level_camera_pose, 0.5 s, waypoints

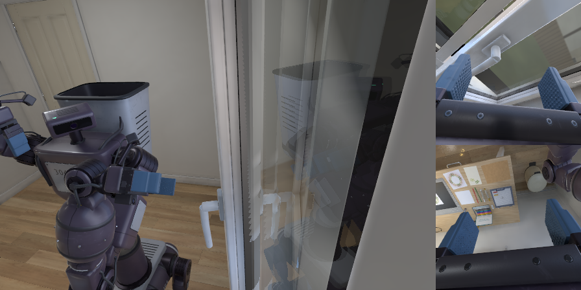R -562 264 552, 0 100 0, 97 0 -25, 94. L -142 316 424, 99 8 -15, -6 -67 -74, 94. Camera 1781, -4 47 88, 100 7 0
R360566388500600500597500475094 L465579356599508485494433426094

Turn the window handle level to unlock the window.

L465581355600506493496463407094
